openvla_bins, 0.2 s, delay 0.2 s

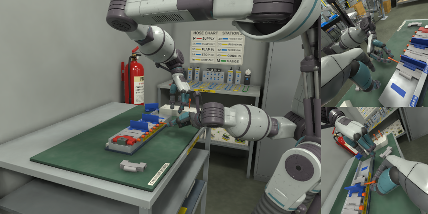R 47 79 1148, -87 30 38, 41 2 91, 0, tips 21 45 153, 24 73 155, 8 55 79. L 78 4 1242, -20 94 26, -60 -33 73, 20, tips 21 -30 153, 22 -87 155, 9 -54 93. Base. Camera 424, 2 -97 -25

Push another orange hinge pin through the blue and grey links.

129 128 128 128 128 128 4 129 126 128 128 129 128 128 128 128 135 129 133 125 157 129 44 128 128 128 128 128 128 128 128 128 128 128 128
